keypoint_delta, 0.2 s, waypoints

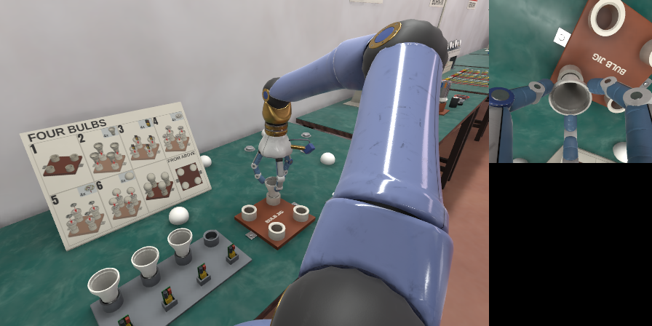R 78 407 651, 0 100 0, -76 0 -65, 48, tips 0 -32 146, 28 15 146, -28 16 146. Base. Camera 491, -1 47 88, 100 2 0

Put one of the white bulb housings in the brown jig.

R501501500496500497503500503t500499500i501500500m499500500
